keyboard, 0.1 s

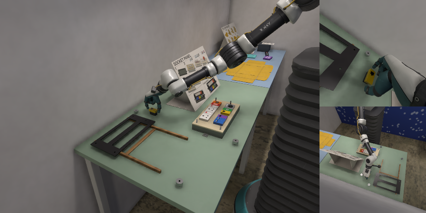R -61 563 994, 0 100 0, -80 0 60, 41, tips 15 8 124, 15 85 125, 6 44 74, -10 40 66, -22 40 59. Base. Camera 599, -2 48 87, 100 4 0

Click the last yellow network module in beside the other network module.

> x10
